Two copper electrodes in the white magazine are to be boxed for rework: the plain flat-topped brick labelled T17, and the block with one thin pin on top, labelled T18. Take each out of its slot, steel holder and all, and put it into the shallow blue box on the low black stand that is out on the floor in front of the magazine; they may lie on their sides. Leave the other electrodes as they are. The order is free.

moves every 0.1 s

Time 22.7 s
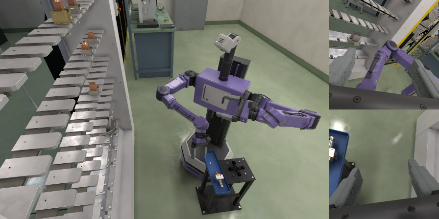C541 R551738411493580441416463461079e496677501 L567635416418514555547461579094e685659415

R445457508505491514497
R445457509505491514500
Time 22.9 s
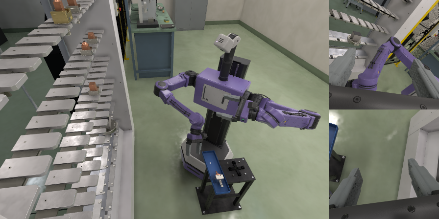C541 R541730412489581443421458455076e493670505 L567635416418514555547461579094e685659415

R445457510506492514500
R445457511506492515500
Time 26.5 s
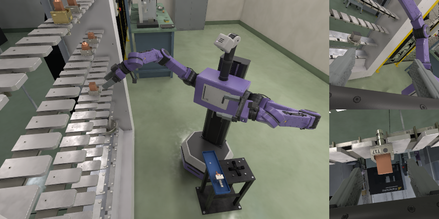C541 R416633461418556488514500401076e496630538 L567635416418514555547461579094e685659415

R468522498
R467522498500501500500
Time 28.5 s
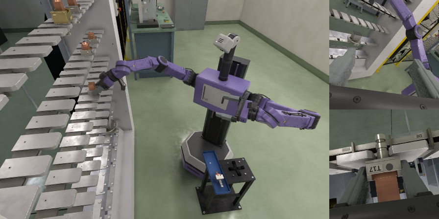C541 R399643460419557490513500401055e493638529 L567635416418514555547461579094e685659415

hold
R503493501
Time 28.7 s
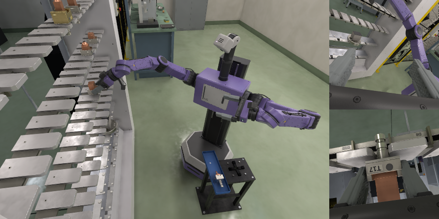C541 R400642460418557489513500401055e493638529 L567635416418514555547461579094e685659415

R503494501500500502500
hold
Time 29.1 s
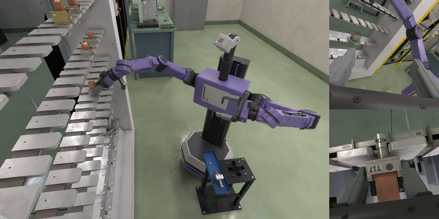C541 R400641460418556490513500401055e493638529 L567635416418514555547461579094e685659415

R511496502
R521496503
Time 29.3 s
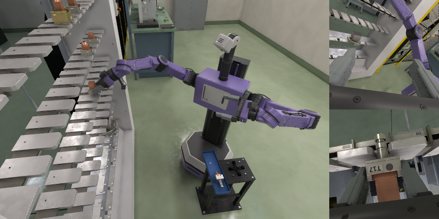C541 R400641460418556490513500401055e493637530 L567635416418514555547461579094e685659415

R535495505e500490529
R544496506499500501500e501489531
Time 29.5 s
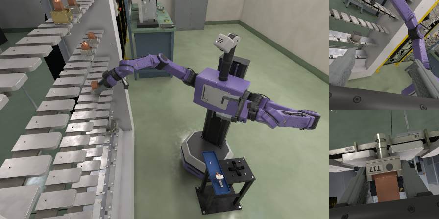C541 R405641460418556490513500401055e493635534 L567635416418514555547461579094e685659415

R550503502495500498500
R551513497492501494500
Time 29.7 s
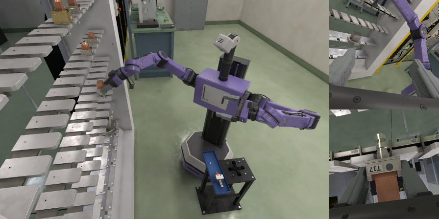C541 R411641461418556489513500401055e494634540 L567635416418514555547461579094e685659415

R550526490487502490500
R547533486484503487500
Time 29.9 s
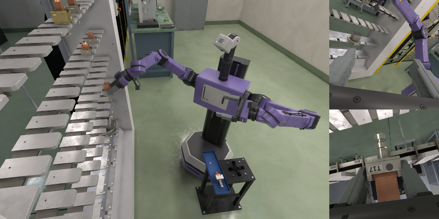C541 R422645460421560486511492401055e493633544 L567635416418514555547461579094e685659415

R546538484483504486500
R546538483483505485500
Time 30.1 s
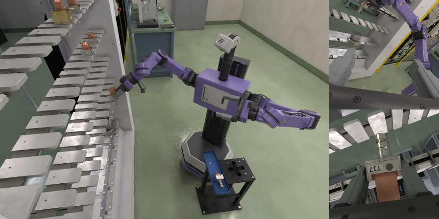C541 R430652457426565481508480402055e492635547 L567635416418514555547461579094e685659415

R547539483483505484500
R548539483483506483500
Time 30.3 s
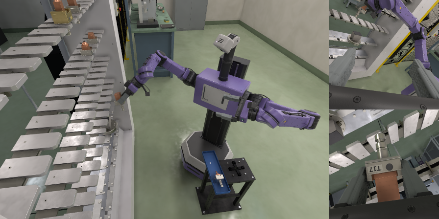C541 R437659454432569477503470405055e490637548 L567635416418514555547461579094e685659415

R550541483485506482500
R552540483486507482500
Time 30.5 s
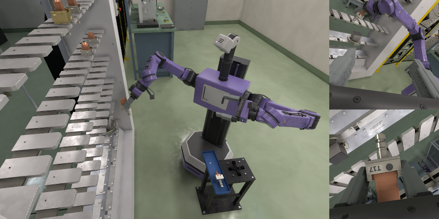C541 R445667451438574472495461408055e489639549 L567635416418514555547461579094e685659415

R554541483487507482500
R556541483487508483500
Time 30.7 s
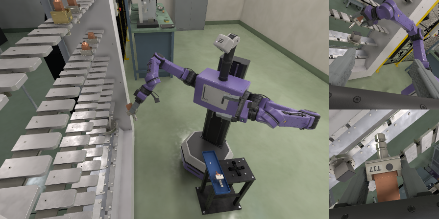C541 R454674448445578469487455411055e487641548 L567635416418514555547461579094e685659415

R557541483488508484500
R558540484488509485500
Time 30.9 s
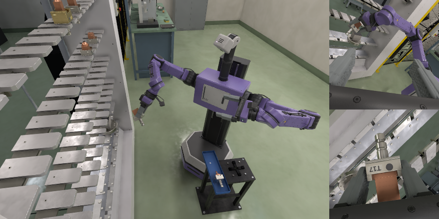C541 R464682445452580466478451416055e486644547 L567635416418514555547461579094e685659415

R558539485488509486500e491518490
R559539486488509486500e492518488
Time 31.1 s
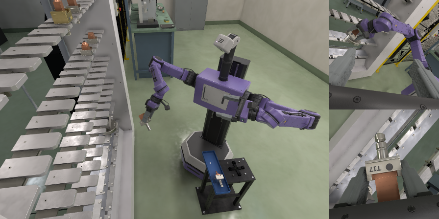C541 R473689442457582463469447421055e485646545 L567635416418514555547461579094e685659415

R559539488489509486500e493517486
R559538489489509486500e496514484
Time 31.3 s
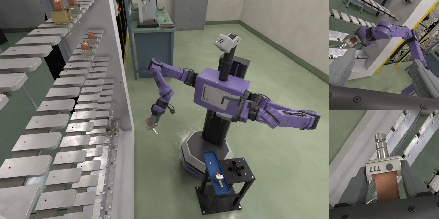C541 R483697439461583459460445426055e483650543 L567635416418514555547461579094e685659415

R560537490490509486500
R560537490490509486500
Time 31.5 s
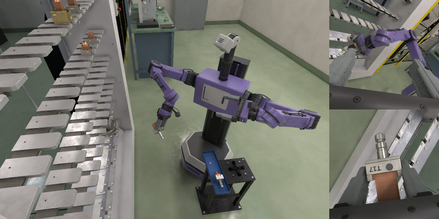C541 R493703437466583456452445432055e483652540 L567635416418514555547461579094e685659415

R561537492491509486500
R561537494492509486500
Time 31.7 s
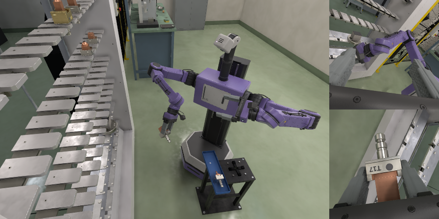C541 R503710435470583454444446438055e483654536 L567635416418514555547461579094e685659415

R561536496493509486500
R561537497493509486500
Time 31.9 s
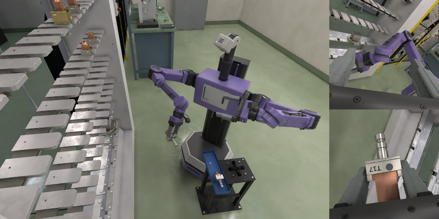C541 R513717434475584452436448443055e483657531 L567635416418514555547461579094e685659415

R561537498494509485500
R562537500494509485500
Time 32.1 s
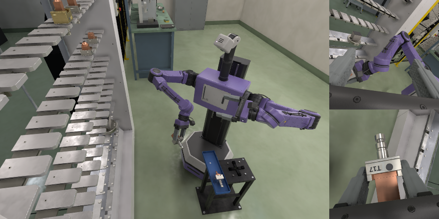C541 R524724434479584450429452449055e484661525 L567635416418514555547461579094e685659415

R561536501495509485500
R561537503495509485500e511533467
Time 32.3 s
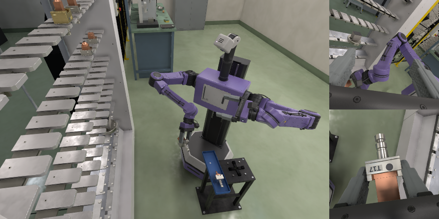C541 R531729433483584448424455453055e485665519 L567635416418514555547461579094e685659415

R561537504496509485500
R560538506496509485500
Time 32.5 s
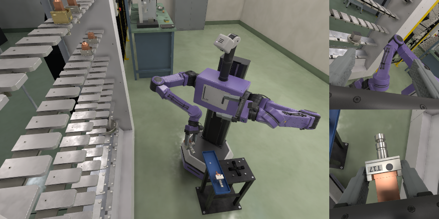C541 R544738434488584447416463460055e487671514 L567635416418514555547461579094e685659415

R560538506497510485500
R559539507498510485500
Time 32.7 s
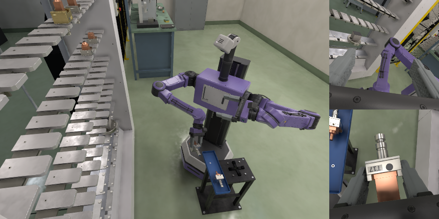C541 R554745434492584446411470466055e490677508 L567635416418514555547461579094e685659415

R559539508498510485500
R558540510499510485500
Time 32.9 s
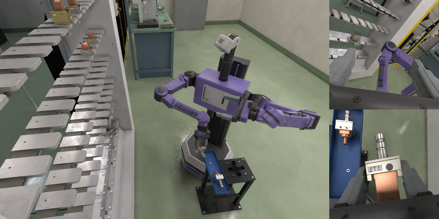C541 R564752435496584445407477471055e494684503 L567635416418514555547461579094e685659415

R557540510499511485500
R555542511500511485500
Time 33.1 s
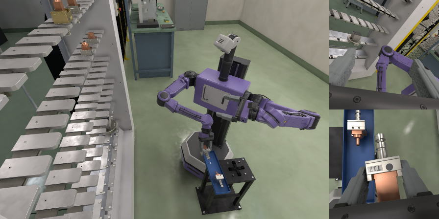C541 R574759436500583445404485478055e499692499 L567635416418514555547461579094e685659415

R549543510500509487500
R540543509500507490500e526546499
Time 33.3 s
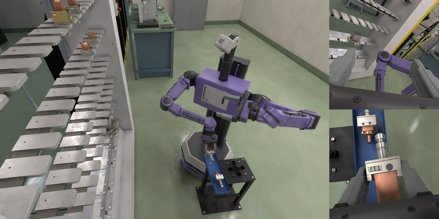C541 R583767438504583445402493484055e505700496 L567635416418514555547461579094e685659415

R525538506500505493500e519537504
R513529505e512526506
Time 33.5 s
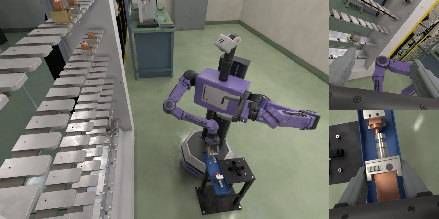C541 R588775439505583445401498487055e509707497 L567635416418514555547461579094e685659415

R505516503e505513504
R502506503e501505502
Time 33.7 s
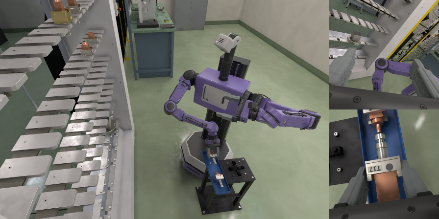C541 R589779439506583445401499488055e510710498 L567635416418514555547461579094e685659415

Re500501500
hold
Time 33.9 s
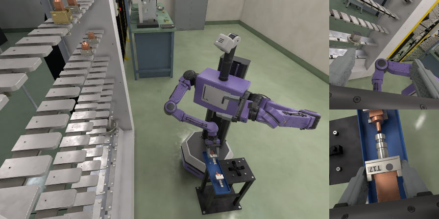C541 R589780439506583445401500488055e510711498 L567635416418514555547461579094e685659415

hold
R501504501
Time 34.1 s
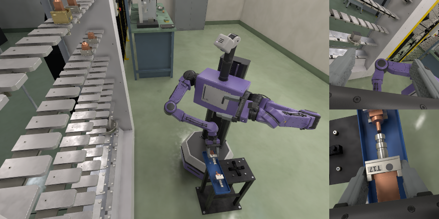C541 R589780439506583445401500488055e510711498 L567635416418514555547461579094e685659415

R501512501
R500521501
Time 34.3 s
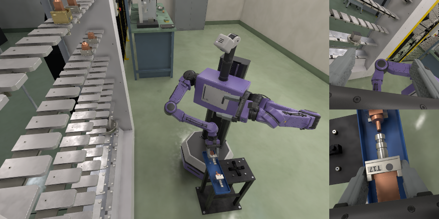C541 R589782439506583445401499488055e511712498 L567635416418514555547461579094e685659415

R500523501
R500521501
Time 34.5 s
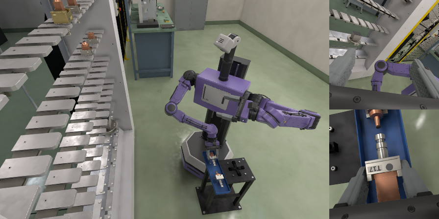C541 R589786439506583445401500488055e512714499 L567635416418514555547461579094e685659415

R500515502
R500507501
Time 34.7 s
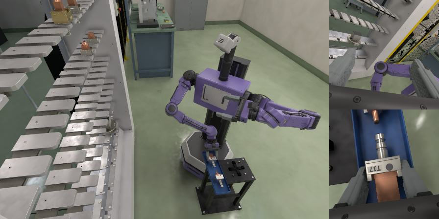C541 R589790439506583445401499488055e513716499 L567635416418514555547461579094e685659415

hold
R500500501499500500500
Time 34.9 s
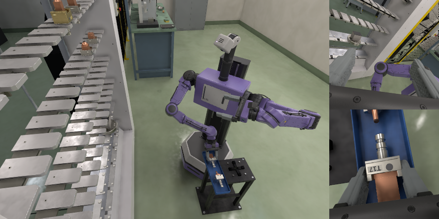C541 R589791439506583445401500488055e513716500 L567635416418514555547461579094e685659415

hold
hold
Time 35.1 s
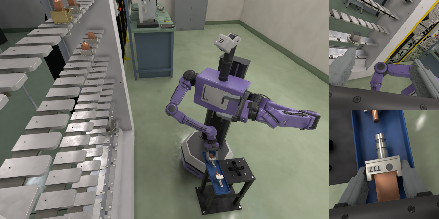C541 R589791439507583444401500488055e513717500 L567635416418514555547461579094e685659415

R500502500500500500514
R500502500500500500509
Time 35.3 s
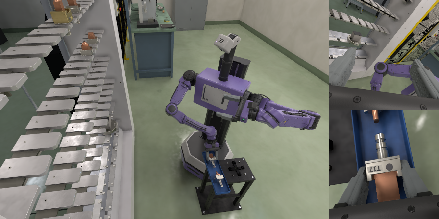C541 R589791439507583444401500488066e513717500 L567635416418514555547461579094e685659415

hold
hold
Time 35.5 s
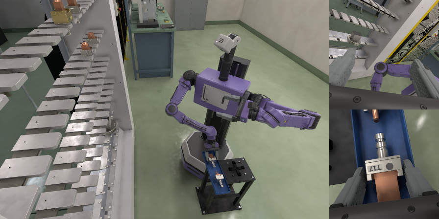C541 R589791439507583444401500488064e513717500 L567635416418514555547461579094e685659415

R500499501
R499492502
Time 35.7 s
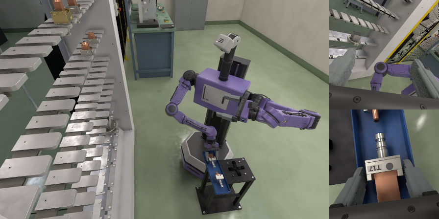C541 R590791439507583444401500488064e513717500 L567635416418514555547461579094e685659415

R499484503
R499474505
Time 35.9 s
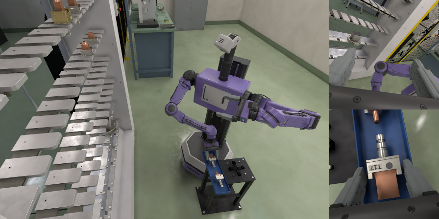C541 R589789440507583444401500488064e512716500 L567635416418514555547461579094e685659415

R499466507501500500504
R499458509
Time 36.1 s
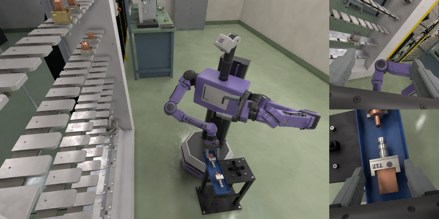C541 R589782441507583444401500488068e510713499 L567635416418514555547461579094e685659415

R499454511500500500512
R499450513
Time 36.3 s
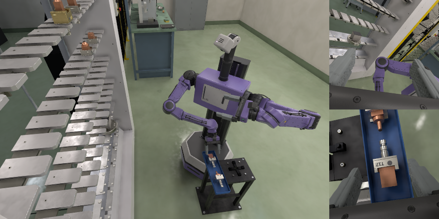C541 R589774443507583444401500488080e508708498 L567635416418514555547461579094e685659415

R498448515499500500510
R498450515
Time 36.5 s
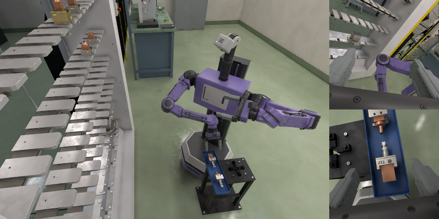C541 R589764446507582444401500488090e506704498 L567635416418514555547461579094e685659415

R498455514499500500504
R499465510
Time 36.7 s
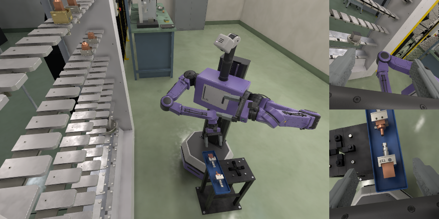C541 R588757448507582443401500488094e504699497 L567635416418514555547461579094e685659415

R499474507
R500485504
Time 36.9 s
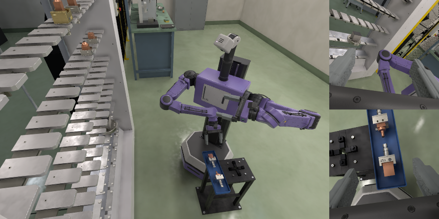C541 R588752449507582443401500488094e503696497 L567635416418514555547461579094e685659415

hold
hold
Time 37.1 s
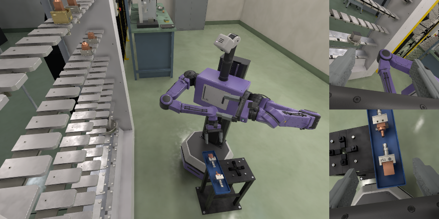C541 R588752450507582443401500488094e503695497 L567635416418514555547461579094e685659415

hold
hold
